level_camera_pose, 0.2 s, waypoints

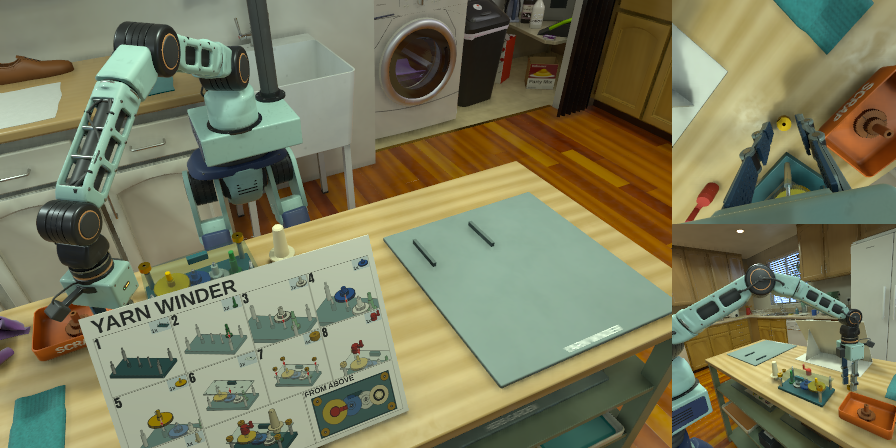R -427 706 588, 0 100 1, -98 0 19, 42. Base. Camera 740, -4 61 79, 100 6 0
R393677397500600501402500519042 B500500500

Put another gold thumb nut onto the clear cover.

R394678397500600501402500519042
